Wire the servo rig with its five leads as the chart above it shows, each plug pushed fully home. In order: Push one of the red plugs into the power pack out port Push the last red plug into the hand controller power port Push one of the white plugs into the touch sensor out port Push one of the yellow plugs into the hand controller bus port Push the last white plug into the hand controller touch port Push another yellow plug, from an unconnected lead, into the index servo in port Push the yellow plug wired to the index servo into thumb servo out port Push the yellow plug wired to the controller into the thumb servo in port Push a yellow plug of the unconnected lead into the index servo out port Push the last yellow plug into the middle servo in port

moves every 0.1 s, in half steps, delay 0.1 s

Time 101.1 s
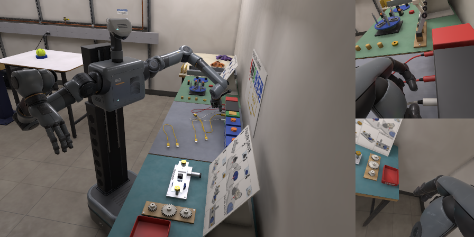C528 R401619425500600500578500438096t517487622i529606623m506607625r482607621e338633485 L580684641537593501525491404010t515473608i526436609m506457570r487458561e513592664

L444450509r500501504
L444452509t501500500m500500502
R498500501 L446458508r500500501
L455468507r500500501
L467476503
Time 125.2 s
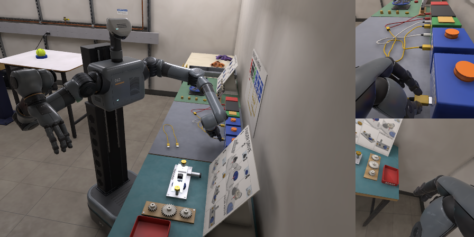C528 R401619425500600500578500438096t517487622i529606623m506607625r482607621e338633486 L568686547554584505527489404000t514464622i525441624m506455564r486457556e532612596

L521502494499492498500t509478491i498527486
L522504496499496498500
L522504496
Lt510480492
hold
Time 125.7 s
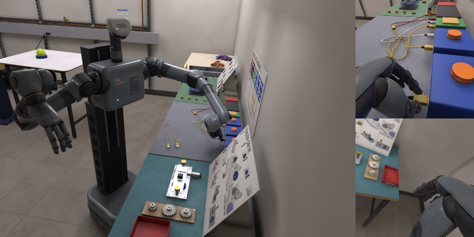C528 R400619425500600500578500438096t517487622i529606623m506607625r482607621e338633486 L570686546554584509533489406000t513462621i525440625m506455564r486457556e530614593

hold
L504504499t509484494i498523489
L496502501t503494498i499509497
L494504502t499500500i500499500
L493502500t499500500
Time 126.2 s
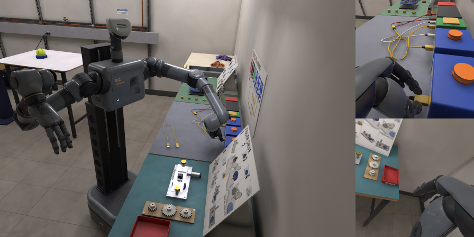C528 R401619425500600500578500438096t517487622i529606623m506607625r482607621e338633486 L569686546554583508533488406000t514464622i525440625m506455564r486457556e531613593

L488498501t500501500i500498500
L484494502t500501500i500498500
L482480503t500504500i500497500e504482509
L479468508t500504500m500500501r500500501e507468512
L472466523t502505501m500501505r500501505e508452521
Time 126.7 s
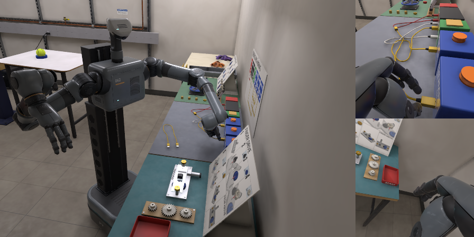C528 R401619425500600500578500438096t517487622i529606623m506607625r482607621e338633485 L566684547555583508532488406005t513467622i525436625m506455564r486457556e531612595

L466470541501498502500t503505501m500500506r500503506e510446530
Re498500501 L465476564500484503500t503504501m500500506r500502507e509446541
L468482580500470503500t502503501m500500506r500501505e506454548
L474486582500456503500m500501505r500500504e503464548
L479490578500448503500e502478546
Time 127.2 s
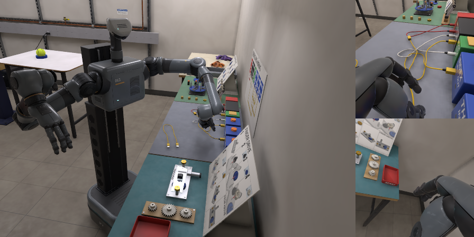C528 R401619425500600500578500438096t517487622i529606623m506607625r482607621e337633486 L557677562552584515546488412011t516473623i525435625m506456572r487460565e533598605

L483492573501444502500e502492549
L483496568501444502500m500500501e501506552
L488498564500444503500
L490498563498444501500
L489500561498444501500
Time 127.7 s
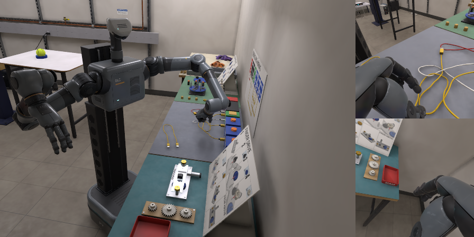C528 R401619425500600500578500438096t517487622i529606623m506607625r482607621e337633486 L552675581537585538584488446011t517473624i525435625m506456575r487460566e534596619

L489502561498444501500
L491500562498446501500
L493500563498446501500
L495504566498446501500
L495504569500446500500
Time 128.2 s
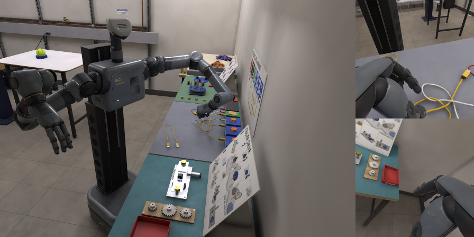C528 R401619425500600500578500438096t517487622i529606623m506607625r482607621e337633486 L548675599513586550599488495011t517473624i525435625m506456575r487460566e531596635

L493504570499446498500
L491506572497446500500
L490510580497446500500
L489514588500448500500
L488520587500460500500
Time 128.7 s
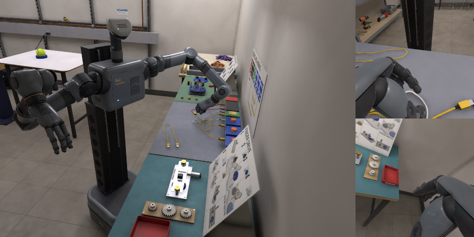C528 R401619425500600500578500438096t517487622i529606623m506607625r482607621e337633486 L545678622485586548586488549011t517473624i525435625m506456575r487460566e519593657

L488526580500472500500
L492530559500486500500
L493530538
L496520518500500500500
hold
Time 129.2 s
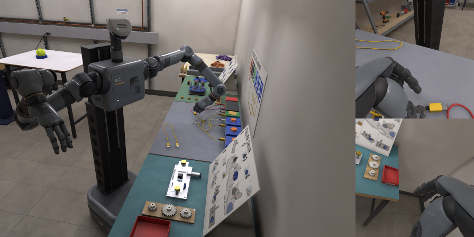C528 R401619425500600500578500438096t517487622i529606623m506607625r482607621e337633486 L542685635478586546579488560011t517473624i525435625m506456575r487460566e515593662

hold
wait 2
L498508507
L494516515500498500500
L493520518500496500500
L493520518499496498500
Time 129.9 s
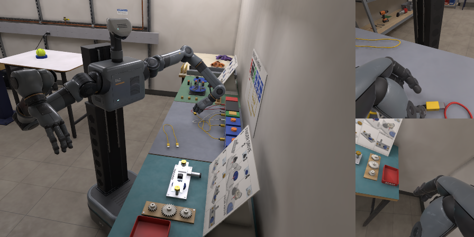C528 R401619425500600500578500438096t517487622i529606623m506607625r482607621e337633486 L541687637478586546578488561011t517473624i525435625m506456575r487460566e515593662

L494520515500496500500
L496520511
L498520507
L496518505
L498514504
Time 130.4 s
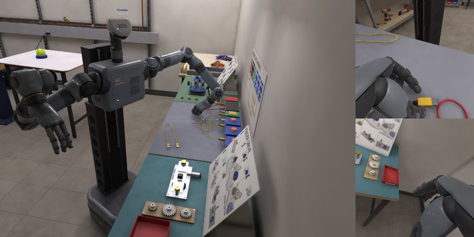C528 R401619425500600500578500438096t517487622i529606623m506607625r482607621e337633486 L540692640477586545577488563011t517473624i525435625m506456575r487460566e515594662

L501508502
L501504502
L500502500
hold
Li500499500
Lt500497500i500503500
Lt500495500i499505500
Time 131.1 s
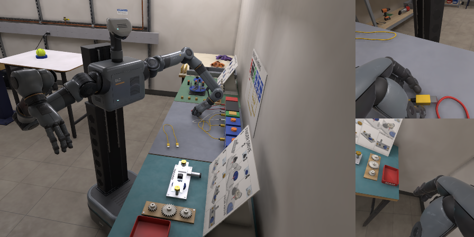C528 R401619425500600500578500438096t517487622i529606623m506607625r482607621e337633486 L540694641477586545577488563011t517473624i525435625m506456575r487460566e516595662

hold
Lt500496500i499506500
Lt500496500i499505500
Lt500495500
Lt501490497i499510496m500500499r500500499
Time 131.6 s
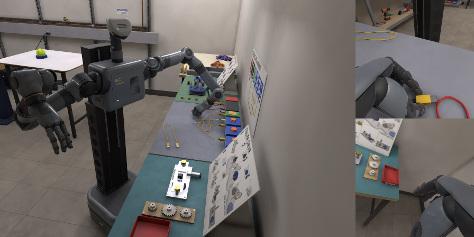C528 R401619425500600500578500438096t517487622i529606623m506607625r482607621e337633486 L540694641477586545577488563004t517469624i525441626m506456575r487460566e516595662

Lt502481493i498519491m500500497r500500497
Lt502479492i498521490
Lt502486495i499513494m500500497r500500497
Lt503485495i499513494m500500497r500500497
Lt505483494i499516493m500500497r500500497
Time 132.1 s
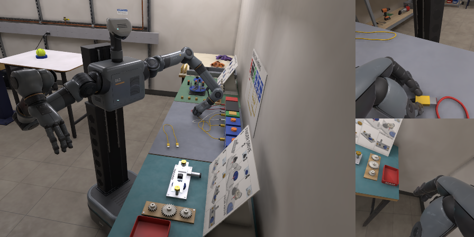C528 R401619425500600500578500438096t517487622i529606623m506607625r482607621e337633486 L540694641477586545577488563001t515467623i524443624m506456571r487460563e515595662

L500498500t504488497i499511496m500500497r500500497
L500486497t504486495i499514494m500500497r500500497
L501470492t504489497i499512496m500500497
L503456478m500500497r500499498
L505448461500502500500m500500497
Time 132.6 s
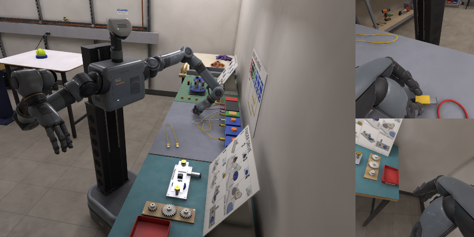C528 R401619425500600500578500438096t517487622i529606623m506607625r482607621e337633486 L540690640477586545577488563001t516467623i524442625m506456567r487460559e515594663

L509450436500518500500r500499499
L508458418500538500500
L509472416500550500500t504485495i499514494m500499499r500499499
L506482422501554502500t503487496i499513495e538510451
L505488431501556502500t503488496i499511495r500499499e537508447
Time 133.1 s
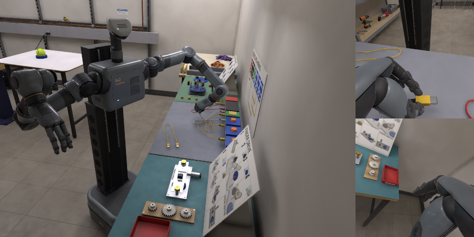C528 R401619425500600500578500438096t517487622i529606623m506607625r482607621e337633486 L543679621491586549592487538002t516467623i524443625m506456564r487458557e519594658

L505492436500558500500e533506447
L504496439500558500500
L505496441500556500500
L505498444500556500500
L506498445500556500500
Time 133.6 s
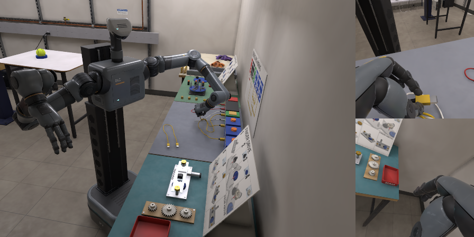C528 R401619425500600500578500438096t517487622i529606623m506607625r482607621e337633486 L545677604518586547598488485002t516467623i524442624m506455564r486458556e527596644

L506500448500556500500
L506502448500556500500t504485496i499514495
L507502450500556500500t504487496i499513495
L509502448500556500500t504484495i499516494
L509504446500556500500t504486496i499515494e507490457
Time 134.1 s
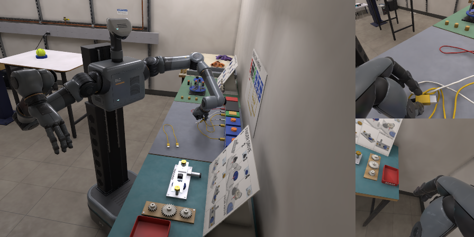C528 R401619425500600500578500438096t517487622i529606623m506607625r482607621e337633486 L548678588541586529573488433002t516467623i524442625m506455564r486458556e532597629

L511504444499556498500t504489497i499512496
L514506439499556498500
L517510437500556500500t504485495i499515494
L522518433500554500500t504487496i499513494
L528522431500546500500t504484495i499516493
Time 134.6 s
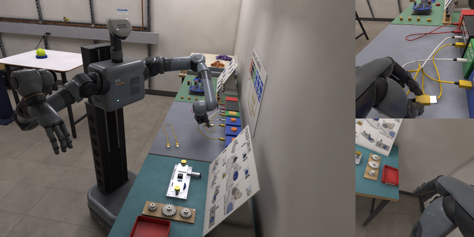C528 R401619425500600500578500438096t517487622i529606623m506607625r482607621e337633485 L552680572550586507533488407002t516467623i524442625m506455564r486458556e534596619

L531524444500528500500t505481494i499518492
L531524459t505479492i498521490
L532520476497502500500t505481493i498519491
L532510489t505484495i498517493
L525502496t505489497i499512496m500500499
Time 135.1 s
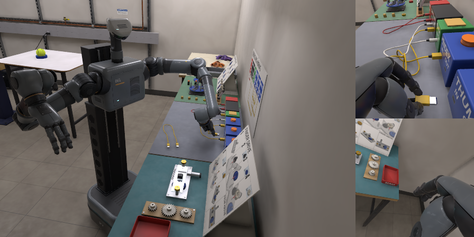C528 R401619425500600500578500438096t517487622i529606623m506607625r482607621e337633485 L561686560550587498517488402001t515466623i524442624m506455564r486458556e534600608

L516502498
L509502498
Li499513495
hold
hold
hold
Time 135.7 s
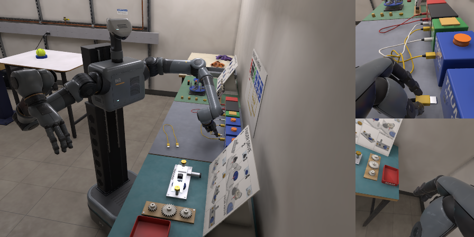C528 R401619425500600500578500438096t517487622i529606623m506607625r482607621e337633485 L564686560550586498517488402002t516467623i524442625m506455563r486458556e534600608

L504498502
L508498501500500497500
L510500500
L509500498
hold
L502500499
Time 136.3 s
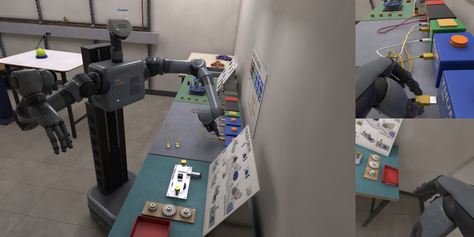C528 R401619425500600500578500438096t517487622i529606623m506607625r482607621e337633485 L566686560551586498516488402002t516467623i524442625m506455563r486458556e534600608

hold
hold
L503500500
L507500500
L509500498
L507500500
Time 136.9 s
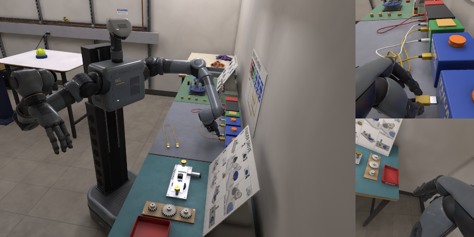C528 R401619425500600500578500438096t517487622i529606623m506607625r482607621e337633485 L567686559551586498516488402002t516467623i524442625m506455563r486458556e534601607

L507500500
L507498500
L509498498
L509500498t506486495i499515493m500500501
Lt506483494i499518492
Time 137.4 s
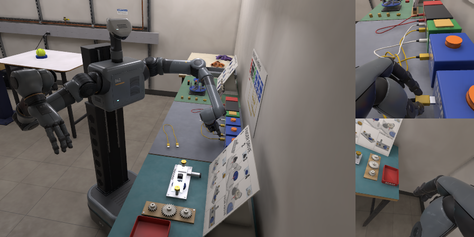C528 R401619425500600500578500438096t517487622i529606623m506607625r482607621e337633485 L569686559551586498516488402002t516467623i524442625m506455563r486458556e534601607

Lt506480493i498521491
Lt506478492i498523489
Lt506475490i498525487
L504500499t507474489i498527486
L509500496500492500500i498526486
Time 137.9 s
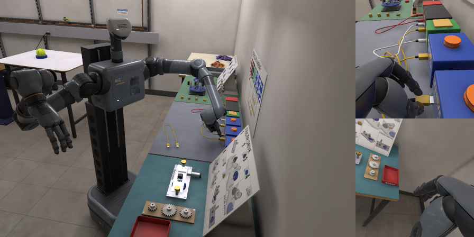C528 R401619425500600500578500438096t517487622i529606623m506607625r482607621e337633485 L569686559551586498516488402001t516466623i524442625m506455564r486458556e534601607

L512502493500482500500
L516502491499480498500
L518502491499480498500
L520504493500486500500
L522504496500492500500t509478491
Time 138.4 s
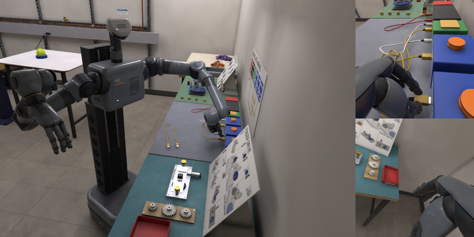C528 R400619425500600500578500438096t517487622i529606623m506607625r482607621e337633485 L571686558551586506531488406000t514464622i525441625m506455564r486458556e533604602

L518504497
L518504497
hold
Lt506478491
hold
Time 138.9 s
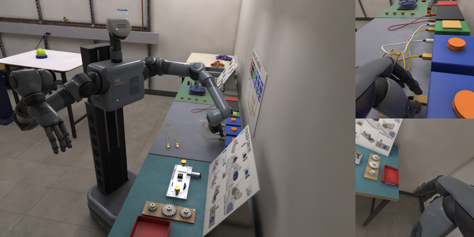C528 R400619425500600500578500438096t517487622i529606623m506607625r482607621e337633485 L572686558550586507534488407000t513463621i525441625m506455564r486458556e533604601

hold
L504504499t506484494i498522490
L494504499t503495499i500508498
L492504499t501501500i500499500
L490504500t500501500i500499500
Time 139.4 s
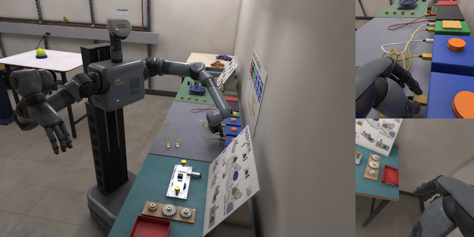C528 R401619425500600500578500438096t517487622i529606623m506607625r482607621e337633485 L572686558551586507534488407000t512463621i525441625m506455564r486458556e533604602

L487500502t500501500i500498500
L484492502t500502500i500498500
L482480503t501505500i501496499m500500502r500501502
L478470504t502507501m500501506r500501505
L463466501t503506502m500502507r500501505
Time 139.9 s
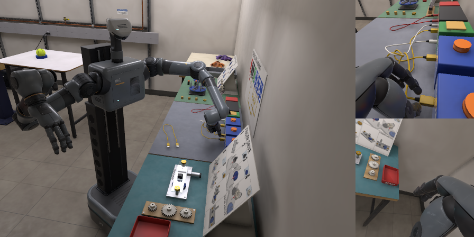C528 R401619425500600500578500438096t517487622i529606623m506607625r482607621e337633485 L568684558551586507533488406004t512466622i525437625m506455564r487458557e534603603

L446466498500506500500t503504501m500501507r500501506
L428470497500524500500m500500505r500501505
L416476496500540500500t502501500m500499504r500501504
L419486496500550500500r500500503
L428492494501552502500
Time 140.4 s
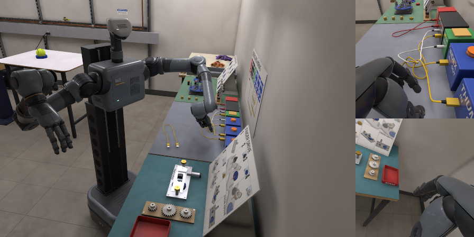C528 R401619425500600500578500438096t517487622i529606623m506607625r482607621e337633485 L550676557551586495512487402011t516472623i525434624m506456574r487460566e533594610

L435496494501554502500
L440498493501554502500e498478507
L441500492501554502500e497478502
L441500492500554500500
L441502495500554500500
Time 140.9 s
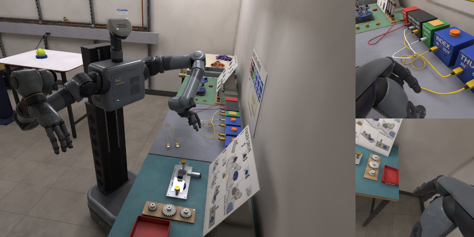C528 R401619425500600500578500438096t517487622i529606623m506607625r482607621e337633486 L532675554542586471461487409011t517473623i525434624m506456575r487459567e533589612

L441504495501554502500
L437508490501554502500
L433510488500552500500
L430518487500548500500
L435526487500540500500
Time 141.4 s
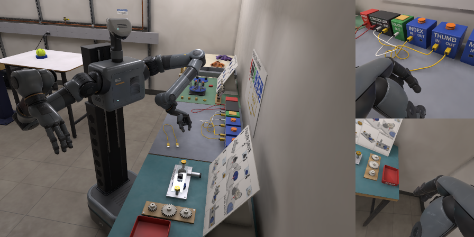C528 R401619425500600500578500438096t517487622i529606623m506607625r482607621e337633486 L516677552524586456425488435011t517473623i525434624m506456575r487459567e532588611

L452534489500524500500
L470536493
L485524496
hold
L500500500501500502500
